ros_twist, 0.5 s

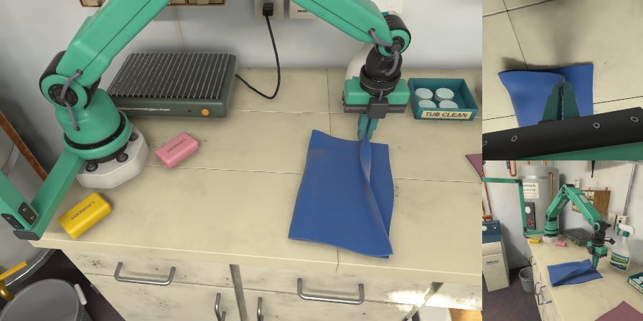R 562 64 934, 0 0 -100, 100 4 0, 5. Camera 409 -509 1465, -14 66 -74, 99 13 -7

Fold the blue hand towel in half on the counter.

twist: {linear: {x: 0.019, y: 0.005, z: -0.041}, angular: {x: 0.01, y: -0.01, z: -0.08}}
gripper: {position: 0.004}
